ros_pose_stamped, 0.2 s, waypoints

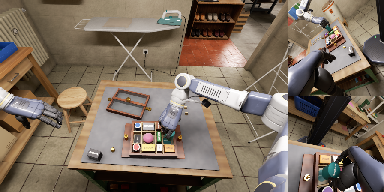R 405 -151 119, 0 -1 -100, -81 59 0, 25, tips 15 19 125, 15 73 125, 7 45 63, -10 43 56, -22 42 51. L 430 364 211, 0 0 -100, 3 100 0, 96, tips 15 12 123, 21 -106 124, 4 -106 125, -13 -107 122, -28 -104 102. Base. Camera 113 -5 697, 67 -6 -74, -9 -100 0
right_pose: {position: {x: 0.4054, y: -0.1511, z: 0.1191}, orientation: {x: 0.452, y: -0.892, z: 0.003, w: 0.001}}
right_gripper: {position: 0.0248}
right_thumb: {thumb_x: 0.0150, thumb_y: 0.0194, thumb_z: 0.1245}
right_index: {index_x: 0.0149, index_y: 0.0735, index_z: 0.1254}
right_middle: {middle_x: 0.0067, middle_y: 0.0449, middle_z: 0.0628}
right_ring: {ring_x: -0.0105, ring_y: 0.0427, ring_z: 0.0558}
right_little: {little_x: -0.0222, little_y: 0.0415, little_z: 0.0509}
left_pose: {position: {x: 0.4297, y: 0.3643, z: 0.2110}, orientation: {x: 0.015, y: 1.000, z: 0.000, w: 0.001}}
left_gripper: {position: 0.0960}
left_thumb: {thumb_x: 0.0150, thumb_y: 0.0120, thumb_z: 0.1231}
left_index: {index_x: 0.0211, index_y: -0.1057, index_z: 0.1242}
left_middle: {middle_x: 0.0040, middle_y: -0.1062, middle_z: 0.1253}
left_ring: {ring_x: -0.0125, ring_y: -0.1069, ring_z: 0.1215}
left_little: {little_x: -0.0281, little_y: -0.1044, little_z: 0.1022}
base: {forward: 0.0000, left: 0.0000, turn_left: 0.000}

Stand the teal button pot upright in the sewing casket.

right_pose: {position: {x: 0.4068, y: -0.1494, z: 0.1054}, orientation: {x: 0.451, y: -0.892, z: 0.002, w: -0.002}}
right_gripper: {position: 0.0097}
right_thumb: {thumb_x: 0.0161, thumb_y: 0.0324, thumb_z: 0.1224}
right_index: {index_x: 0.0163, index_y: 0.0610, index_z: 0.1232}
right_ring: {ring_x: -0.0107, ring_y: 0.0429, ring_z: 0.0555}
right_little: {little_x: -0.0215, little_y: 0.0416, little_z: 0.0516}
left_pose: {position: {x: 0.4299, y: 0.3641, z: 0.2111}, orientation: {x: 0.015, y: 1.000, z: 0.000, w: 0.001}}
